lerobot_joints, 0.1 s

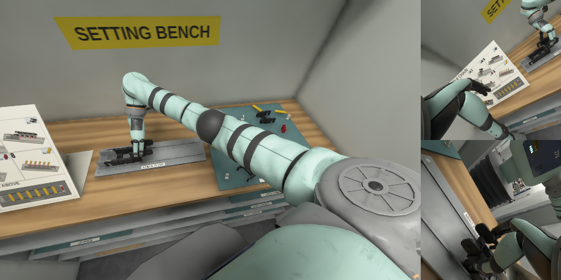R joints 73 8 -32 39 132 -137 -76, 512 5 71, 8 24 -97, -95 30 0, 51, tips 13 8 105, 17 71 105, 3 72 105. L joints -19 90 50 142 114 -97 79, 322 341 264, -1 0 -100, -100 -1 1, 81, tips 13 10 103, 18 -89 104, 3 -90 105. Torso joints 279. Base. Head -29 47. Camera 108 -36 541, 53 -33 -78, -48 -87 5
{"right_j1.pos": 73.4, "right_j2.pos": 7.7, "right_j3.pos": -32.5, "right_j4.pos": 38.9, "right_j5.pos": 131.7, "right_j6.pos": -136.6, "right_j7.pos": -76.5, "right_grip.pos": 63, "right_thumb_x.pos": 13.0, "right_thumb_y.pos": 8.0, "right_thumb_z.pos": 104.5, "right_index_x.pos": 17.4, "right_index_y.pos": 71.1, "right_index_z.pos": 105.3, "right_middle_x.pos": 3.4, "right_middle_y.pos": 71.7, "right_middle_z.pos": 105.3, "left_j1.pos": -18.8, "left_j2.pos": 90.0, "left_j3.pos": 49.9, "left_j4.pos": 142.0, "left_j5.pos": 114.2, "left_j6.pos": -97.3, "left_j7.pos": 78.5, "left_grip.pos": 100, "left_thumb_x.pos": 12.7, "left_thumb_y.pos": 10.3, "left_thumb_z.pos": 103.3, "left_index_x.pos": 17.8, "left_index_y.pos": -89.0, "left_index_z.pos": 104.3, "left_middle_x.pos": 3.5, "left_middle_y.pos": -89.5, "left_middle_z.pos": 105.2, "t1.pos": 278.9, "forward.pos": 0.0, "left.pos": 0.0, "turn_left.pos": 0.0, "pan.pos": -29.0, "tilt.pos": 47.1}

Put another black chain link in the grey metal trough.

{"right_j1.pos": 73.1, "right_j2.pos": 7.4, "right_j3.pos": -32.5, "right_j4.pos": 38.6, "right_j5.pos": 130.5, "right_j6.pos": -135.9, "right_j7.pos": -77.4, "right_grip.pos": 45, "right_thumb_x.pos": 15.0, "right_thumb_y.pos": 37.5, "right_thumb_z.pos": 98.5, "right_index_x.pos": 17.2, "right_index_y.pos": 50.4, "right_index_z.pos": 102.3, "right_middle_x.pos": 3.5, "right_middle_y.pos": 61.6, "right_middle_z.pos": 103.9, "left_j1.pos": -18.8, "left_j2.pos": 90.0, "left_j3.pos": 49.9, "left_j4.pos": 142.0, "left_j5.pos": 114.2, "left_j6.pos": -97.3, "left_j7.pos": 78.5, "left_grip.pos": 100, "left_thumb_x.pos": 12.7, "left_thumb_y.pos": 10.3, "left_thumb_z.pos": 103.3, "left_index_x.pos": 17.8, "left_index_y.pos": -89.0, "left_index_z.pos": 104.3, "left_middle_x.pos": 3.5, "left_middle_y.pos": -89.5, "left_middle_z.pos": 105.2, "t1.pos": 278.9, "forward.pos": 0.0, "left.pos": 0.0, "turn_left.pos": 0.0, "pan.pos": -28.9, "tilt.pos": 47.1}
